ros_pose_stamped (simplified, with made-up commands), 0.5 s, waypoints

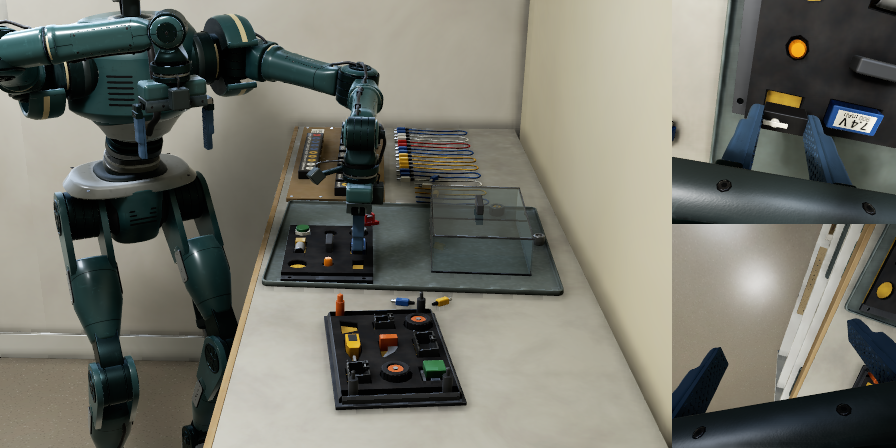R 465 -64 269, 0 0 -100, 0 100 0, 110. L 576 247 71, -1 -2 -100, -87 50 0, 37. Base. Camera 2047 -583 772, -82 44 -37, 47 88 0
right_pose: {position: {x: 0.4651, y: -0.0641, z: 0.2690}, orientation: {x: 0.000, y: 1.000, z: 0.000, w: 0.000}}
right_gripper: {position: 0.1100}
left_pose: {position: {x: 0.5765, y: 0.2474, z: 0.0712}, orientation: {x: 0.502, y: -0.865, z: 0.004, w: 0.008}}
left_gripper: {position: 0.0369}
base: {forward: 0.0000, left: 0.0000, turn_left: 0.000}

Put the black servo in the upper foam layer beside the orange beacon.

right_pose: {position: {x: 0.4652, y: -0.0642, z: 0.2688}, orientation: {x: 0.000, y: 1.000, z: 0.001, w: 0.000}}
left_pose: {position: {x: 0.5765, y: 0.2481, z: 0.0450}, orientation: {x: 0.498, y: -0.867, z: 0.002, w: 0.004}}
left_gripper: {position: 0.0000}
base: {forward: 0.0001, left: -0.0001, turn_left: 0.000}
